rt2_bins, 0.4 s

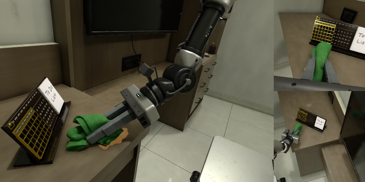R 537 419 813, 47 72 -51, 84 -55 1, 22. Camera 283 644 1095, 47 -78 -42, -83 -55 10

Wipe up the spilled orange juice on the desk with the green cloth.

0 139 88 128 128 128 128 230
